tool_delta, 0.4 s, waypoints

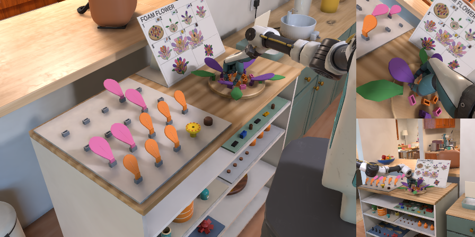R 194 724 1228, -9 99 -10, -85 -2 53, 5, tips 15 32 124, 16 59 126, 7 45 62, -10 43 56, -22 42 51. Base. Camera 774, -1 59 81, 100 2 0

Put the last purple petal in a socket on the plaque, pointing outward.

R500500500500500500513t500492500i499510499m500498503r500498503l501498503 B500500500
